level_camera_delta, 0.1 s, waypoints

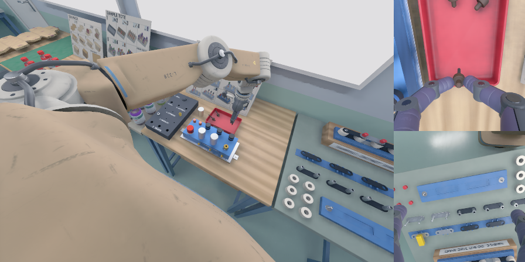R 612 304 -61, 0 100 0, -72 0 70, 126, tips 0 -74 146, 0 74 147. L 185 541 448, -1 100 -1, 52 1 85, 11, tips 0 13 146, 0 -14 146. Base. Head 44 55. Camera 579, 0 82 57, 100 0 0

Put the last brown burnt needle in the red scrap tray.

R500500500 L501518501501502500489t500495498i500508497 B501500500 E498499
